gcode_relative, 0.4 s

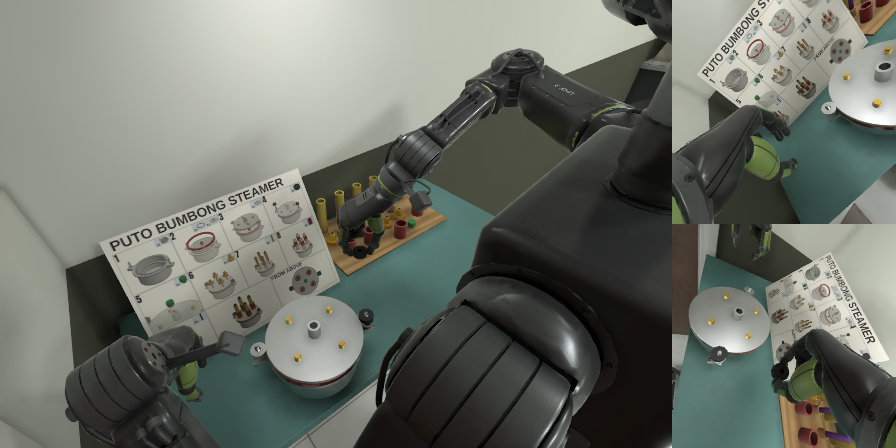R 376 6 1001, -1 0 -100, 61 79 0, 13, tips 15 28 124, 15 66 125, 6 45 63, -10 42 57, -22 41 52. L 370 367 971, 0 0 -100, -93 36 0, 36, tips 15 -21 124, 24 -72 125, 7 -72 125, -10 -40 66, -21 -39 60. Base. Camera 11 356 1470, 61 -49 -62, -66 -75 -6

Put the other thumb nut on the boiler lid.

T1 G91 G1 X-8.8 Y81.5 Z-2.6 A0.0 B-0.3 C1.5 S0.0
T2 G91 G1 X-0.1 Y0.4 Z-0.1 A0.0 B0.0 C0.0 S35.6
